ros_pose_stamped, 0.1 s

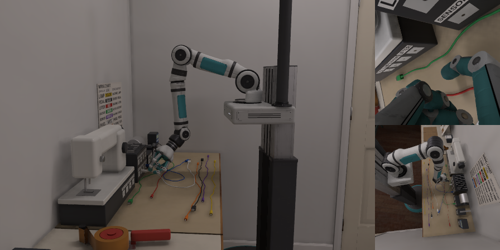R 545 35 75, 62 40 -68, -78 16 -61, 31, tips 0 25 112, 20 -7 138, -16 -16 81, -13 18 139, -27 -8 147. Base. Camera 384 1657 561, -1 -99 -15, -100 1 0
pose: {position: {x: 0.5453, y: 0.0348, z: 0.0751}, orientation: {x: -0.641, y: 0.654, z: -0.080, w: 0.394}}
gripper: {position: 0.0312}
thumb: {thumb_x: 0.0000, thumb_y: 0.0254, thumb_z: 0.1115}
index: {index_x: 0.0202, index_y: -0.0066, index_z: 0.1383}
middle: {middle_x: -0.0164, middle_y: -0.0159, middle_z: 0.0815}
ring: {ring_x: -0.0130, ring_y: 0.0183, ring_z: 0.1393}
little: {little_x: -0.0272, little_y: -0.0083, little_z: 0.1465}
base: {forward: 0.0000, left: 0.0000, turn_left: 0.000}

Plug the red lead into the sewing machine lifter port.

pose: {position: {x: 0.5412, y: 0.0643, z: 0.0788}, orientation: {x: -0.695, y: 0.600, z: -0.045, w: 0.393}}
gripper: {position: 0.0341}
thumb: {thumb_x: 0.0000, thumb_y: 0.0283, thumb_z: 0.1067}
index: {index_x: 0.0217, index_y: -0.0067, index_z: 0.1391}
middle: {middle_x: -0.0157, middle_y: -0.0163, middle_z: 0.0837}
ring: {ring_x: -0.0149, ring_y: 0.0201, ring_z: 0.1401}
little: {little_x: -0.0272, little_y: -0.0084, little_z: 0.1466}
base: {forward: 0.0001, left: 0.0000, turn_left: 0.000}
